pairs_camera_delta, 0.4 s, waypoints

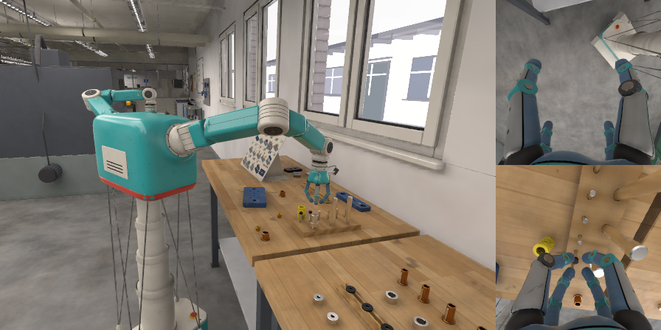R 267 137 1113, -2 97 26, -28 24 -93, 20, tips 0 -17 123, 16 0 123, 0 16 123, -16 0 123. L -547 -187 1643, -1 97 26, 77 17 -62, 126, tips 0 73 123, 73 0 123, 0 -73 123, -73 0 123. Base. Camera 529, 1 -97 -26

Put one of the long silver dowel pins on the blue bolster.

R: position x=+5 y=+3 z=-4 rotation rx=+0.0 ry=-1.7 rz=-0.4 grip=+1 thumb thumb_x=+0 thumb_y=+0 thumb_z=+0 index index_x=+0 index_y=+0 index_z=+0 middle middle_x=+0 middle_y=+0 middle_z=+0 ring ring_x=+0 ring_y=+0 ring_z=+0 | L: position x=-2 y=+0 z=+1 rotation rx=+0.0 ry=-0.1 rz=+0.0 | base forward=+0 left=+0 turn_left=+0.0
